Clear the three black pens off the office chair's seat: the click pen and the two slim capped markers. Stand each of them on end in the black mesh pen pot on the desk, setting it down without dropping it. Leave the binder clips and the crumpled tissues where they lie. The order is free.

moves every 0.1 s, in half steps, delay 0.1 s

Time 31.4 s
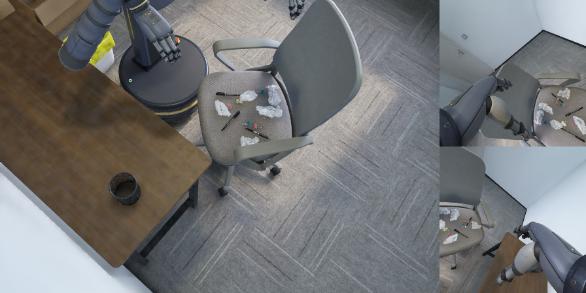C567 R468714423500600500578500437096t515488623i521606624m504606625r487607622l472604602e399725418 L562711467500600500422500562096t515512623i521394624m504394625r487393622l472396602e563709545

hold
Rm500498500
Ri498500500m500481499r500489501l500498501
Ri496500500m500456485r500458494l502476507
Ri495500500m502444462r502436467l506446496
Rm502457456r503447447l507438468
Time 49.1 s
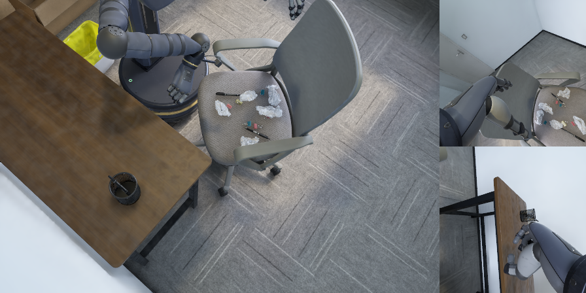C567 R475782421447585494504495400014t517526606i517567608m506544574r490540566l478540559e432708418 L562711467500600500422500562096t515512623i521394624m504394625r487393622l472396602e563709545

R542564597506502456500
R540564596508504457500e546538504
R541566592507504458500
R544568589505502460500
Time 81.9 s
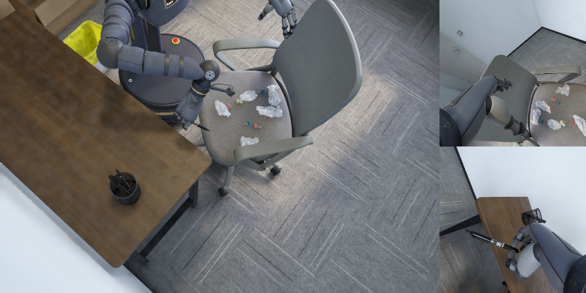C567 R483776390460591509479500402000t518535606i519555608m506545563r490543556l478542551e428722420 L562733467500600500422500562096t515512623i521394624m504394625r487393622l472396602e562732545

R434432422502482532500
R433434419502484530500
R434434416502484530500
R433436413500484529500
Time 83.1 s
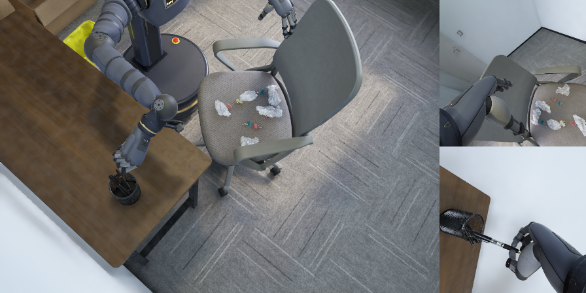C567 R436741336418557495507501400000t518535606i519555607m506545563r490543556l478542551e420719421 L562733466500600500422500562096t515512623i521394624m504394625r487393622l472396602e563732545

R473496470497496503500
R481500480
R492500490
hold
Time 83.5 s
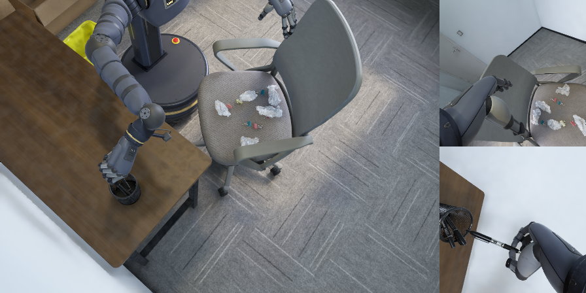C567 R429740328417555493509500400000t518535606i519555607m506545563r490543556l478542551e420721420 L562733467500600500422500562096t515512623i521394624m504394625r487393622l472396602e563732545

hold
hold
R505498505497500503500
R511498511495500505500
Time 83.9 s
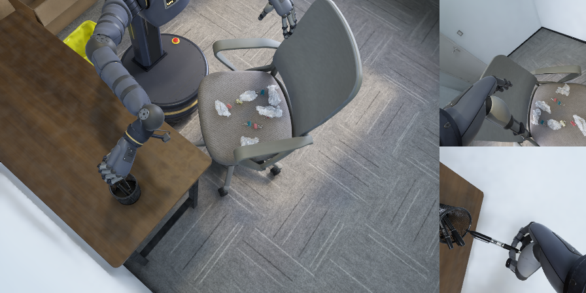C567 R429739328417555492509500400000t518535606i519555607m506545563r490543556l478542551e420721420 L562733467500600500422500562096t515512623i521394624m504394625r487393622l472396602e563732545

R521498520491500510500
R527500524486500515500
R529512524480502519500
R525526521478504521500
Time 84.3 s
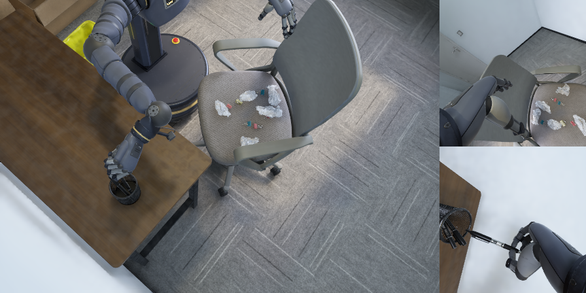C567 R433739331413548489509494401000t518535606i519555607m506545563r490543556l478542551e419720420 L562733467500600500422500562096t515512623i521394624m504394625r487393622l472396602e563732545

R520552518480504519500
R515574514484502514500
R510586509492502508500
R510586503
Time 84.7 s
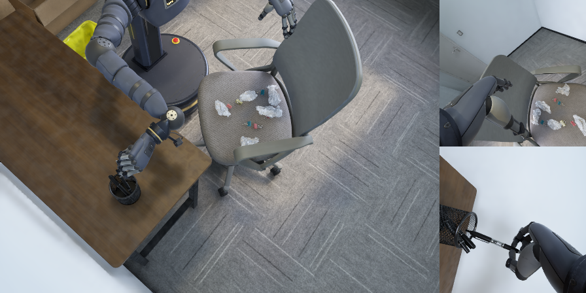C567 R437749335407534484509480402000t518535606i519555607m506545563r490543556l478542551e420724419 L562733467500600500422500562096t515512623i521394624m504394625r487393622l472396602e563732545

R508576500
R504562501e505538491
R501542502e498532493
R499528502
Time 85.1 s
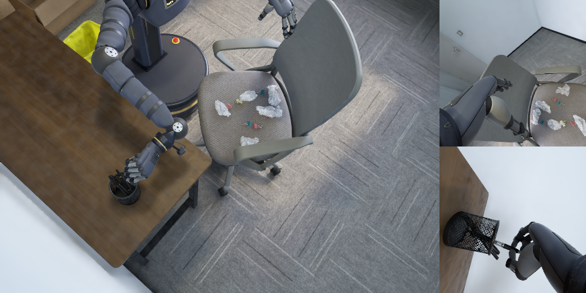C567 R439765336407532484509479403000t518535606i519555607m506545563r490543556l478542551e422731417 L562733467500600500422500562096t515512623i521394624m504394625r487393622l472396602e562732545

R502512501
hold
hold
hold
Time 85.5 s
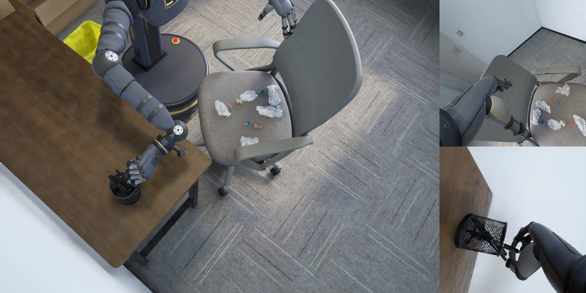C567 R439769336407533485509479403000t518535606i519555607m506545563r490543556l478542551e423734416 L562733466500600500422500562096t515512623i521394624m504394625r487393622l472396602e562732545

R499500502
R499502502
R498506501
R498508501
R499508502
R499506502
